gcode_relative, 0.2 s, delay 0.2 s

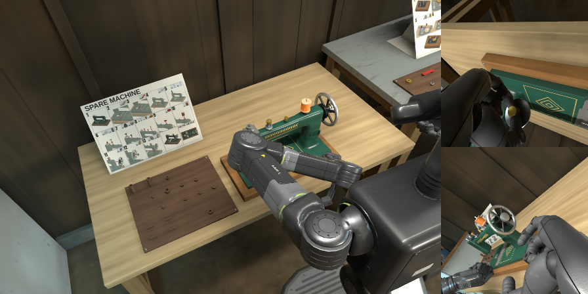R 306 -384 195, -6 100 0, 100 6 0, 32, tips 15 15 109, 16 79 109, 7 43 74, -10 41 66, -22 40 59. L 390 -14 125, 93 27 -24, -2 70 71, 3, tips 17 -33 107, 18 -58 107, 6 -45 63, -10 -43 56, -22 -42 50. Base. Camera -195 483 1036, 64 -19 -75, -37 -93 -8

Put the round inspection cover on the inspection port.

T1 G91 G1 X0.3 Y-0.1 Z-0.1 A0.0 B0.0 C0.0 S31.8
T2 G91 G1 X0.7 Y-0.1 Z0.2 A0.0 B0.0 C0.0 S0.0
